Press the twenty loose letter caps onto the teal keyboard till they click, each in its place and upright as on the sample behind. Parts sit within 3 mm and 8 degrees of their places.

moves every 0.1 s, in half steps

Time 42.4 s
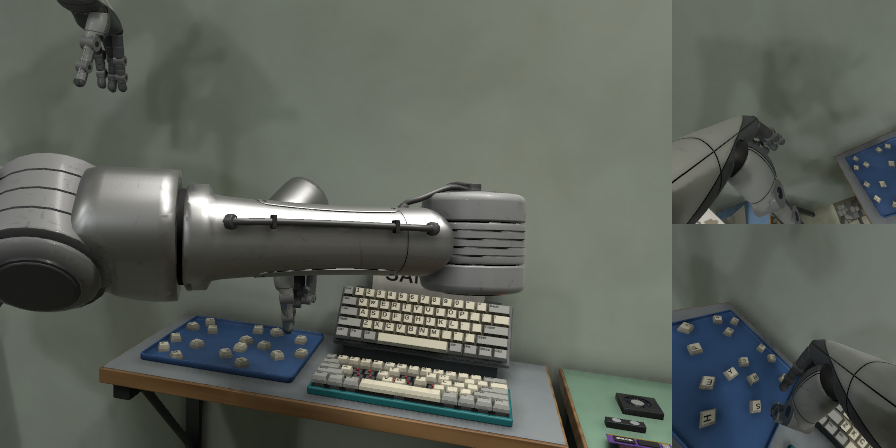C510 R484584498501600499498501600010t516532634i516570636m507547580r489543571e534527399 L406491501500600500494500400104t509510633i525388635m506387635r489387631e322466462

R442506544503424503500
R446508540501432501500
R452510534501440501500
R459512530500450503500
R467512524500460503500
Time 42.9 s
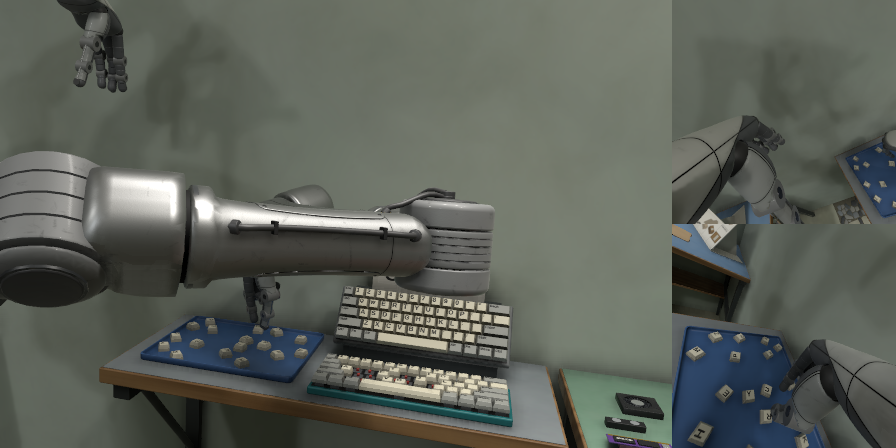C510 R471588508500600500442501581010t516532634i516570636m507547580r489543571e530531412 L406491501500600500494500400104t509510633i525388635m506387635r489387631e322466462

R476512516501472501500
R483514508501482501500
hold
R496502499500498500500
hold
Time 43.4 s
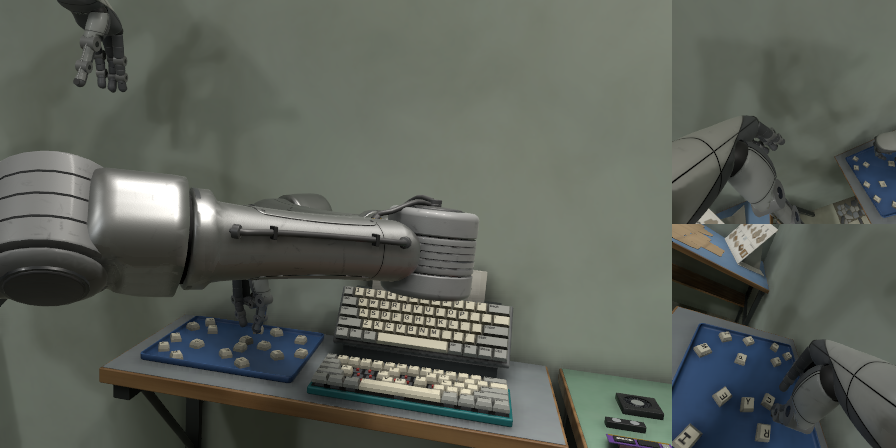C510 R468591511500600500430500572010t516532634i516570636m507547580r489543571e527534417 L406491501500600500494500400104t509510633i525388635m506387635r489387631e322466461

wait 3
R500498497
hold
hold
R499498499
hold
hold
R494506494
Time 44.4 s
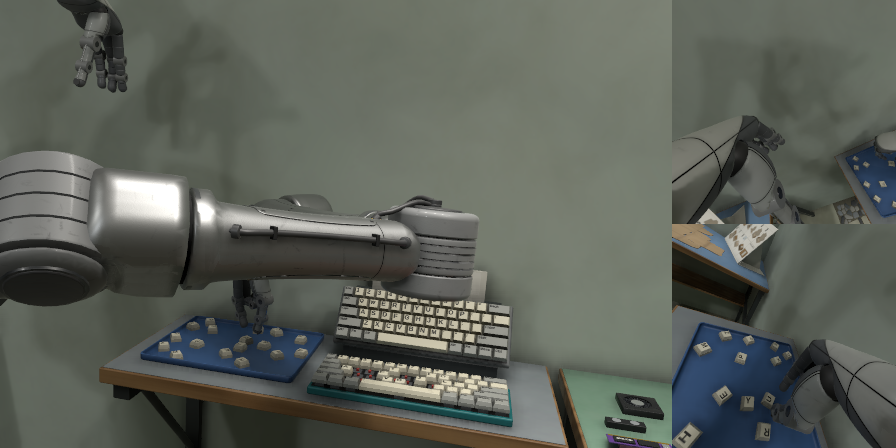C510 R468591511500600500430500572010t516532634i516570636m507547580r489543571e528534417 L406491501500600500494500400104t509510633i525388635m506387635r489387631e322466462

R490514490
R490518493
R493516496
R496514496
R497510497
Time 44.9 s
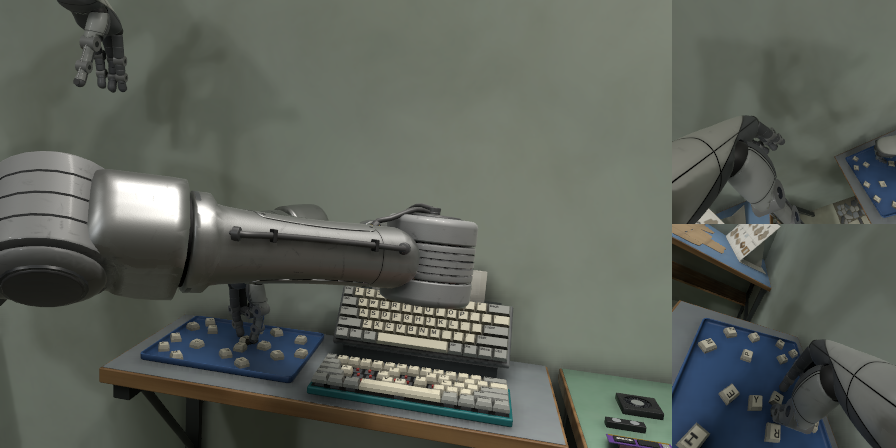C510 R467595510500600500430500572010t516532634i516570636m507547580r489543571e527536416 L406491501500600500494500400104t509510633i525388635m506387635r489387631e322466462

hold
hold
Ri500497500
Rt501503501i501495500
hold
Rt500504500
